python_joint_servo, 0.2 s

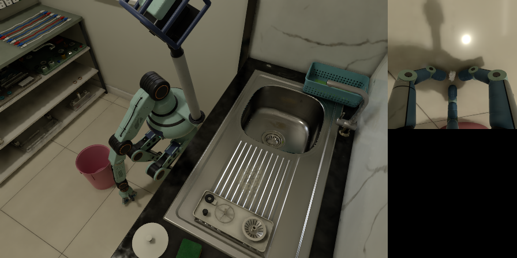R joints 6 115 44 11 8 17, 336 -51 -2, 0 0 -100, 83 -55 0, 26, tips 0 -21 132, 18 10 131, -18 11 131. Torso joints 4. Base. Camera 592 836 1714, -47 -44 -77, -68 74 -1
arm.servo_j([0.104, 2.002, 0.767, 0.185, 0.132, 0.303])
arm.gripper.move(0.026)
arm.move_thumb(0.000, -0.021, 0.132)
arm.move_index(0.018, 0.010, 0.131)
arm.move_middle(-0.018, 0.011, 0.131)
torso.move(0.004)
base.move(0.000, 0.000, 0.000)

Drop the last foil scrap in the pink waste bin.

arm.servo_j([0.103, 2.020, 0.737, 0.175, 0.142, 0.316])
arm.gripper.move(0.017)
arm.move_thumb(0.000, -0.017, 0.131)
arm.move_index(0.013, 0.007, 0.129)
arm.move_middle(-0.013, 0.008, 0.129)
